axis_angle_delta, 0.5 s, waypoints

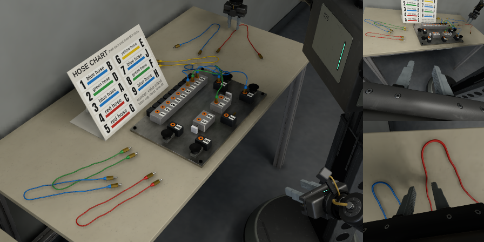R 171 -875 31, 0 0 -100, -82 57 0, 34. L 385 435 329, 30 -81 -50, -94 -34 0, 40. Base. Camera 825 1119 1232, -14 -73 -67, -98 18 1

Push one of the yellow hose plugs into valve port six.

right position: 0.7 1.2 4.6; rotation: 0.93 0.37 0.02 0.1
left position: 0.0 0.1 0.0
base: 0.0 0.0 0.0
